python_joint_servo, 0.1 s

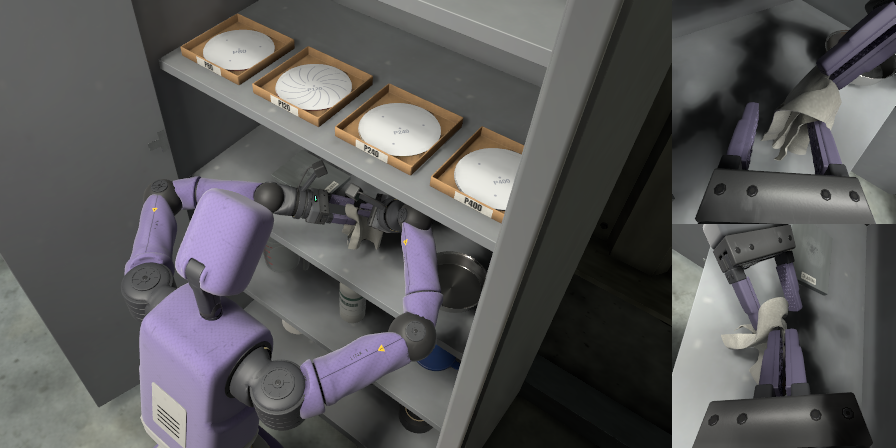R joints 109 33 -74 74 -61 63 -81, 511 -14 139, 20 79 -58, 79 22 57, 3. L joints 105 50 -90 108 62 -22 -149, 516 32 100, 65 -70 -31, -73 -68 0, 44. Torso joints 132. Camera -225 -531 1110, 51 42 -75, 63 -78 0
right.servo_j([1.901, 0.583, -1.293, 1.299, -1.059, 1.102, -1.422])
right.gripper.move(0.003)
left.servo_j([1.837, 0.870, -1.563, 1.880, 1.077, -0.379, -2.608])
left.gripper.move(0.044)
torso.move(0.132)

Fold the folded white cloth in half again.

right.gripper.move(0.005)
left.servo_j([1.849, 0.880, -1.576, 1.876, 1.107, -0.367, -2.635])
